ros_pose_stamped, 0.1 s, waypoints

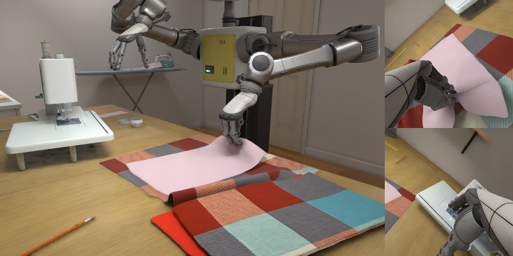R 619 78 270, 0 0 -100, 100 0 0, 104, tips 9 -10 133, 25 112 135, 7 113 135, -11 113 131. L 484 442 56, -14 1 -99, -99 9 14, 0, tips 17 -44 135, 26 -56 136, 7 -54 136, -11 -51 132. Camera 1134 1018 324, -62 -74 -26, -77 64 0
right_pose: {position: {x: 0.6190, y: 0.0783, z: 0.2699}, orientation: {x: -0.707, y: -0.707, z: 0.001, w: 0.000}}
right_gripper: {position: 0.1037}
right_thumb: {thumb_x: 0.0088, thumb_y: -0.0099, thumb_z: 0.1331}
right_index: {index_x: 0.0249, index_y: 0.1122, index_z: 0.1349}
right_middle: {middle_x: 0.0065, middle_y: 0.1127, middle_z: 0.1354}
right_ring: {ring_x: -0.0114, ring_y: 0.1131, ring_z: 0.1314}
left_pose: {position: {x: 0.4835, y: 0.4421, z: 0.0560}, orientation: {x: 0.673, y: -0.737, z: -0.050, w: 0.048}}
left_gripper: {position: 0.0000}
left_thumb: {thumb_x: 0.0174, thumb_y: -0.0441, thumb_z: 0.1348}
left_index: {index_x: 0.0261, index_y: -0.0564, index_z: 0.1363}
left_middle: {middle_x: 0.0068, middle_y: -0.0540, middle_z: 0.1359}
left_ring: {ring_x: -0.0110, ring_y: -0.0507, ring_z: 0.1315}

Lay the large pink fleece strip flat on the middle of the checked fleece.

right_pose: {position: {x: 0.6186, y: 0.0784, z: 0.2698}, orientation: {x: -0.707, y: -0.707, z: 0.001, w: 0.000}}
left_pose: {position: {x: 0.4763, y: 0.4429, z: 0.0280}, orientation: {x: 0.674, y: -0.738, z: -0.031, w: 0.029}}
left_thumb: {thumb_x: 0.0239, thumb_y: -0.0893, thumb_z: 0.1081}
left_index: {index_x: 0.0183, index_y: -0.0292, index_z: 0.1220}
left_middle: {middle_x: 0.0051, middle_y: -0.0399, middle_z: 0.1278}
left_ring: {ring_x: -0.0110, ring_y: -0.0516, ring_z: 0.1315}
